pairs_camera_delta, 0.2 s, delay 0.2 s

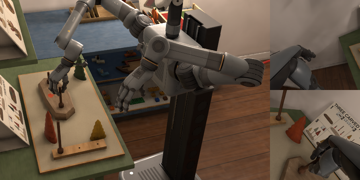R -363 7 1900, -5 81 58, -75 35 -55, 12, tips 17 32 124, 25 60 125, 6 60 125, -13 40 66. L -14 36 1433, -5 81 59, 72 -38 58, 96, tips 17 13 122, 29 -106 123, 6 -107 125, -18 -107 121. Camera 1297, 5 -80 -59

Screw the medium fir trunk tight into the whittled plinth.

R: position x=+0 y=+0 z=+1 rotation rx=-0.2 ry=+2.5 rz=+1.2 grip=-8 thumb thumb_x=+0 thumb_y=+0 thumb_z=+0 index index_x=-1 index_y=-9 index_z=+0 middle middle_x=+0 middle_y=-9 middle_z=+0 ring ring_x=+0 ring_y=+0 ring_z=+0 | L: position x=+0 y=+0 z=+0 rotation rx=+0.0 ry=+0.0 rz=+0.0
